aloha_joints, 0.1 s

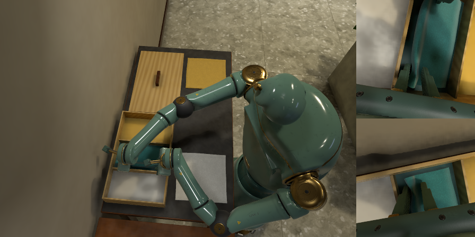R joints 94 0 -80 36 88 -105 87, 712 -124 828, 23 -28 -93, -32 -93 21, 23. L joints 73 5 -64 88 80 -103 85, 561 -72 828, 29 -31 -91, -32 -92 21, 24. Torso joints 212. Base. Camera 574 370 1958, -12 -50 -86, -97 23 0
[1.282, 0.094, -1.119, 1.541, 1.389, -1.803, 1.476, 0.22, 1.644, -0.008, -1.402, 0.629, 1.539, -1.835, 1.522, 0.21, 0.212, 0.000, 0.000, 0.000]

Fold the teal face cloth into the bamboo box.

[1.282, 0.097, -1.119, 1.544, 1.391, -1.805, 1.477, 0.22, 1.644, -0.009, -1.402, 0.628, 1.540, -1.837, 1.524, 0.21, 0.212, 0.000, 0.000, 0.000]
